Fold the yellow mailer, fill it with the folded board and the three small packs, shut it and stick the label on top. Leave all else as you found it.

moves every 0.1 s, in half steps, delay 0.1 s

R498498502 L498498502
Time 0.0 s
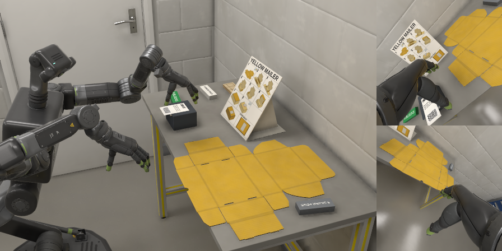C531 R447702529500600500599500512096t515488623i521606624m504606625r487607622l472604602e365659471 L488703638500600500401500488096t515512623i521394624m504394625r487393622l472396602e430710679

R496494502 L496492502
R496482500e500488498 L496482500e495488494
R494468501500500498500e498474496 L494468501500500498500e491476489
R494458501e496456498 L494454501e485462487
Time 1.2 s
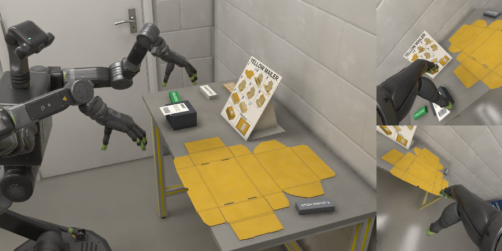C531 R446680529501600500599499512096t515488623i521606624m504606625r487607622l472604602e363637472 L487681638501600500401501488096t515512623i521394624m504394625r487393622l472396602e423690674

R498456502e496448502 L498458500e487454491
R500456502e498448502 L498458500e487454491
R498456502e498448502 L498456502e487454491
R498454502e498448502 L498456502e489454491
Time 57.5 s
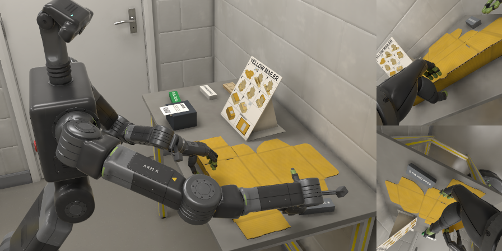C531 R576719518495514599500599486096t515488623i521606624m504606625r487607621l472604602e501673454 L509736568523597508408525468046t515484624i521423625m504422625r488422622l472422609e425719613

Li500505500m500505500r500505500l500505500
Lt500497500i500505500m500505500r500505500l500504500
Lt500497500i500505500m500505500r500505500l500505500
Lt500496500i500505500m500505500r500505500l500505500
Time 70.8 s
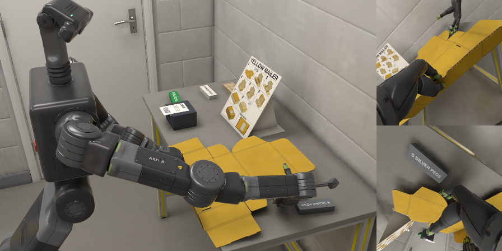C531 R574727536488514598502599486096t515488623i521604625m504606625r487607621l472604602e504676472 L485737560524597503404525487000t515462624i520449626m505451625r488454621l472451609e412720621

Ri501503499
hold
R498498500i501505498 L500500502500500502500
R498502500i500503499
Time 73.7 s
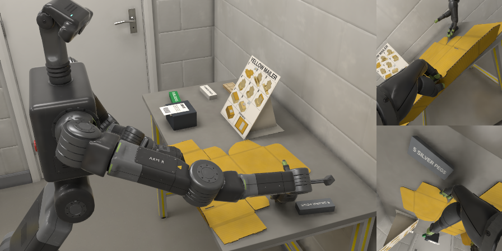C531 R575728542493514599501599486096t515488623i521605625m504606625r487607621l472604602e504677473 L485736561524597503404524486000t516462624i521448626m504451624r488455621l472451609e412720620

R500490460 L496496498t497471486m500503499r500502499
R500490460 L496494498500502500500
R500490460 L496492498
R500490460 L494492501
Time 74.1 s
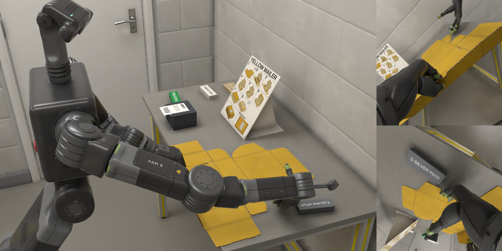C531 R575727534494514599500599486096t515488623i521605625m504606625r487607621l472604602e504677467 L484736560524597503404524487000t515462624i521449626m504451625r487454621l472451609e412720620

R499490464 L494492501500502500500
R499492470 L496494500r501504498
R500494478 L496494500
R499494486
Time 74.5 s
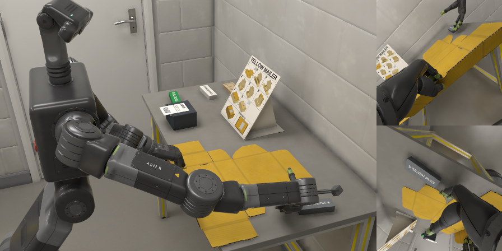C531 R576725526494514599501599486096t515488623i521605625m504606625r487607621l472604602e503676463 L484735560524597503404524488000t515462624i521449626m503451625r487454621l472451609e412720621

R497494492
L498498500
R498498500
hold
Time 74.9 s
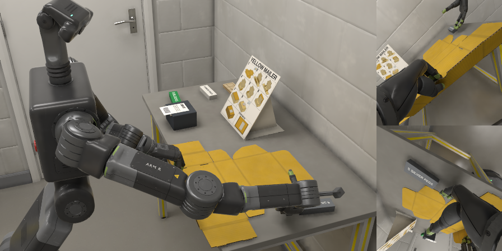C531 R576725524494514599500599486096t515488623i521605625m504606625r487607621l472604602e503676461 L484735560524597503404524488000t515462624i521449626m503451625r487454621l472451609e412720620

hold
L498494502500500498500
L496488502
L496478502500500496500
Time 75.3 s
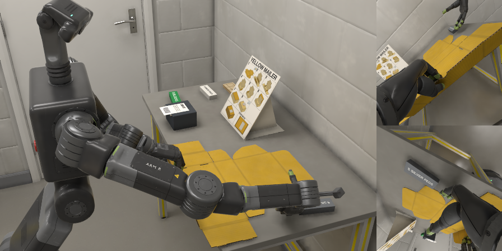C531 R576725524494514599500599486096t515488623i521605625m504606625r487607621l472604602e503676462 L484734560525597503404525488000t515462624i521449626m503451625r487454621l472451609e412720620

L496470500499500494500
L496462500501502494500
L494456501501502492500
L494452503501500492500e518496500
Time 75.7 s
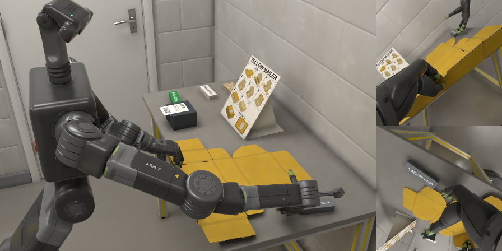C531 R576725524494514599501599486096t515488623i521605625m504606625r487607621l472604602e503676462 L483728560528596503405528488000t514462624i521449626m503451625r487454621l472451609e413720620

L496450504501500492500t499471486r502505497
L498450504501500492500
L500450504501500492500
L502450502501500492500
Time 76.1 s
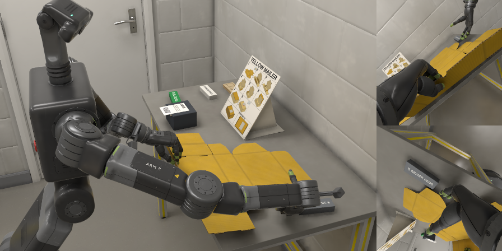C531 R576725524494514599500599486096t515488623i521605625m504606625r487607621l472604602e503676462 L483719561533594504406534489000t515462624i521449626m503451625r488453621l472451609e416719620

L502454502501500492500
L502458502499500492500
L502464502499500494500
L500474502
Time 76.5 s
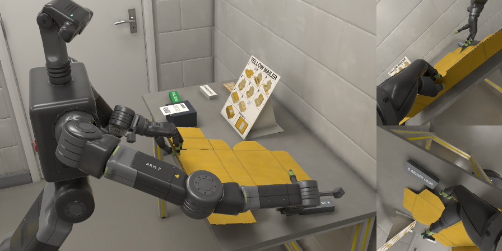C531 R576725524494514599500599486096t515488623i521605625m504606625r487607621l472604602e503676462 L484710561538592504408538489000t514462624i521449626m503451625r488453621l472451609e421719617

L498482502500500498500e514494501
L498490502500500498500
hold
hold
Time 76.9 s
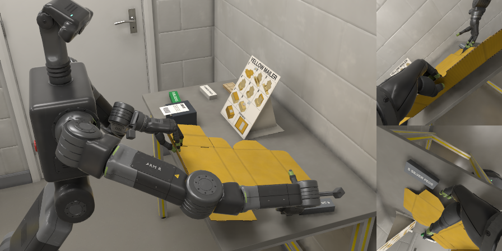C531 R576725524494514599500599486096t515488623i521605625m504606625r487607621l472604602e503676462 L485707561539592505409539489000t514462624i521449626m503451625r488453621l472451609e424718617

R496500500
R496506498502500500500
R496512498506498499500
R494516503510496499500
R493516509512494501500
